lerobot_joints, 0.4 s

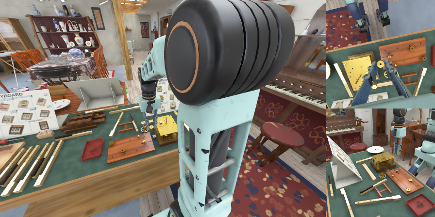R joints -7 6 -7 110 1 64 -1, 431 3 178, 0 1 -100, 0 100 1, 25. Torso joints 230. Base. Camera 2 103 603, 76 -30 -58, -37 -93 0
{"j1.pos": -6.6, "j2.pos": 5.8, "j3.pos": -7.0, "j4.pos": 110.0, "j5.pos": 1.3, "j6.pos": 64.2, "j7.pos": -1.0, "grip.pos": 18, "t1.pos": 230.0, "forward.pos": 0.0, "left.pos": 0.0, "turn_left.pos": 0.0}

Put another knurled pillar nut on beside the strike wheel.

{"j1.pos": 0.2, "j2.pos": 5.7, "j3.pos": -11.6, "j4.pos": 109.8, "j5.pos": 1.4, "j6.pos": 64.6, "j7.pos": -12.5, "grip.pos": 10, "t1.pos": 230.0, "forward.pos": -0.2, "left.pos": 0.0, "turn_left.pos": 0.0}
